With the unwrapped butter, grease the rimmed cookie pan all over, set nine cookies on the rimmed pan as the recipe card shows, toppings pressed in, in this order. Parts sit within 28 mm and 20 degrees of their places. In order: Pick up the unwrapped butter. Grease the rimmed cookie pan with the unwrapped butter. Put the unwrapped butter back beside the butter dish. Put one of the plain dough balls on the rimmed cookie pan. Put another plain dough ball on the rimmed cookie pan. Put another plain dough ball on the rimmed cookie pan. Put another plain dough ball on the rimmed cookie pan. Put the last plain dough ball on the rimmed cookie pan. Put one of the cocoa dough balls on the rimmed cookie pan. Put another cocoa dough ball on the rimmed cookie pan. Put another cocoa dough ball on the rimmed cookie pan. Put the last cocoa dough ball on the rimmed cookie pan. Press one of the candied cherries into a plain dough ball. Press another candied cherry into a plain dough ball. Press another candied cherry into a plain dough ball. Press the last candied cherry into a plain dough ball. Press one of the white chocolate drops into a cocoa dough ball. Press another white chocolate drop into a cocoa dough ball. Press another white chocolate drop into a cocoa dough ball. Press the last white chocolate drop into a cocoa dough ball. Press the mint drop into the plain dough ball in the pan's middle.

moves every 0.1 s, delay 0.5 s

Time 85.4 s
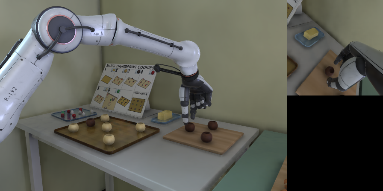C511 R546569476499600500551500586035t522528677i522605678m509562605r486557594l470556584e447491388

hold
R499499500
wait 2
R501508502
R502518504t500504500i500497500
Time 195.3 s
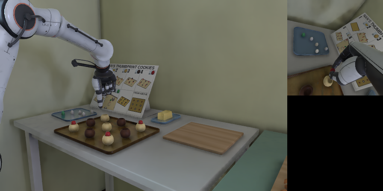C511 R447566522500600501488499599002t522550676i523583678m510564589r486560580l469559573e417482395

hold
hold
R499503498
R499508497
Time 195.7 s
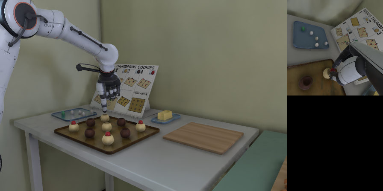C511 R451570519500600501488499599002t522550676i523583678m510564589r486560580l469559573e418482394

R499509498
R500506499
R500505498
R500505498
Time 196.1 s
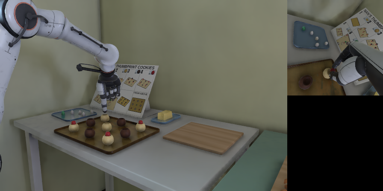C511 R451570519500600501487499599002t522550676i523583678m510564589r486560580l469559573e419482394

R500504499
R500504499
Rt502511497i501491497r499501499
R500504498
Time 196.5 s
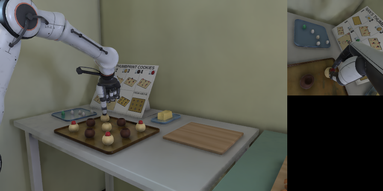C511 R451573519500600501487499599002t522550676i523583678m510564589r486560580l469559573e419482394

hold
hold
R500503499t501505499i501496499
R500502499t499500500i500499500
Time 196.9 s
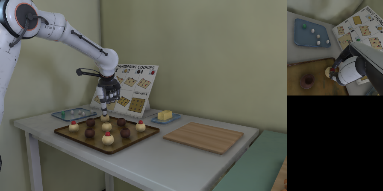C511 R451574519500600501487499599002t522550676i523583678m510564589r486560580l469559573e419482395

R500501499t500499500i500501500
R499499499t500498500i500502500
R496491502t500498500i499503500
R490483506500501500500t500497500i499503500
R477481515t500493500i499506500m500499506r500498505l501498503
R466486524500501499500i499506500l501497505
R459493529m499498511r501496506l501497508
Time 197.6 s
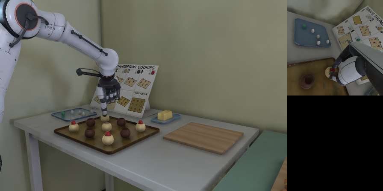C511 R451574519500600501487499599004t522549677i523584678m510564589r485561580l469559573e419482395

R456497531500501500500m499500506r500499507
R455498532m499501506l500500504
R455500531501501500500m500500503r500500506l500500502
R459504528m500500503r500500503l500500503
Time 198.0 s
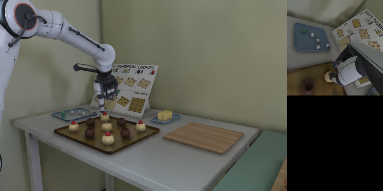C511 R445569522499600501488499599009t521545677i522587678m510563590r485560580l469559573e417482395

R466509523m500500503r500500503
R478513515m500500503l501500502
R489514507m500500503
R497509502
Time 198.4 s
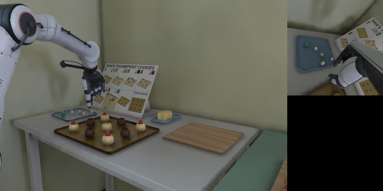C511 R427567536500600499490501599016t521541676i521593678m509562600r486557589l469556581e413486404

hold
R500499499501501500500
hold
hold
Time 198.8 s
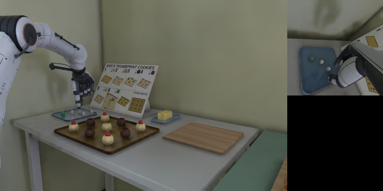C511 R412571547501600499490501600015t521541677i521593678m509562603r486557593l469556584e408491412

R500505503
R500511507
R500514507
R500510504t500503500i500498500
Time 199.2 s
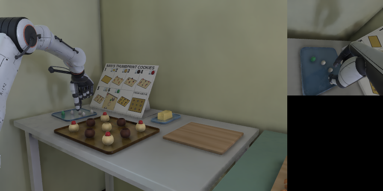C511 R411574548500600500491500600015t521540677i521593678m509562605r486557593l470556584e408492413

R500506501t500505500i500496500
R500503499
Rt500504500i501496500
Rt500504500i501496500
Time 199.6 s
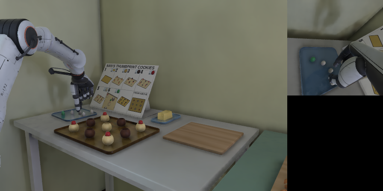C511 R411577549500600500491500600015t521540677i521593678m509562605r486557593l470556584e408493415

Ri500496500
Rt500504500i500496500
Rt500504500i500496500
Rt499504500i500496500
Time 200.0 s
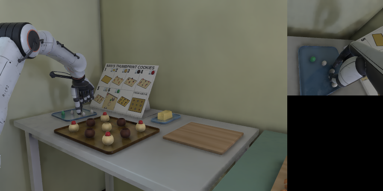C511 R411580551500600500491500600010t522545677i522590678m509562605r486557593l470556584e408495416

Rt499500500i500499500
Rt500503499i501496499m500500499r500500499
Rt501508497i501492497m500500496r500500496l500500497
Rt502511496i502490496m500499495l501500496
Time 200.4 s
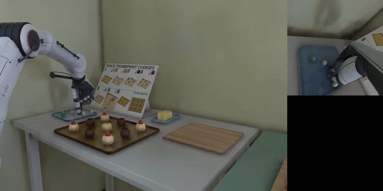C511 R411581551500600500491500600004t522549677i522585678m509562605r486557593l470556584e408495416

Rm500500495r500500496l501501496
Rt501511497i501491497m500500495r500500496l501501496
Rm500500496r500500496
R500497499m500500496r500501496l500501497
